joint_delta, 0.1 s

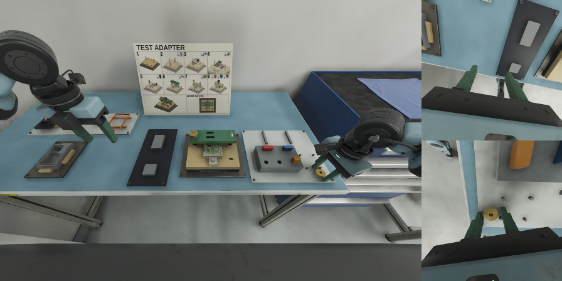R joints 119 75 -103 119 -95 80 -60, 416 -375 872, 0 0 -100, 97 26 0, 39. L joints 122 62 -83 113 97 -100 -128, 455 314 1002, 0 0 -100, 1 -100 0, 62. Torso joints 404. Base. Head 0 50. Camera 192 0 1305, 64 0 -77, 0 -100 0

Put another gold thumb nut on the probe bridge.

R500501500502500500501461 B500500500 E500499
